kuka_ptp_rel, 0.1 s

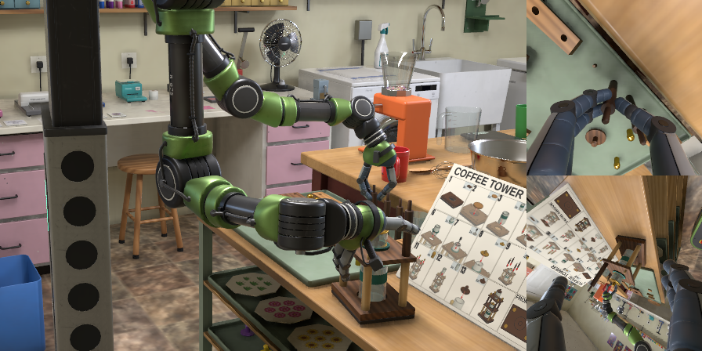R joints 71 -6 104 82 -88 133, 379 -441 226, 57 54 -62, -81 22 -55, 126, tips 0 -75 146, 12 74 147, -12 74 147. L joints 5 30 56 31 -60 126, 695 220 103, -1 0 -100, 77 -64 -1, 5, tips 0 8 144, 12 -12 145, -12 -17 146. Torso joints 710. Base. Camera -198 -1606 725, 28 92 -27, 96 -29 2

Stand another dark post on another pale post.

L: PTP_REL {A1 0.00, A2 -0.21, A3 1.62, A4 -0.39, A5 -1.21, A6 0.82}
L: GRIP(0.0)
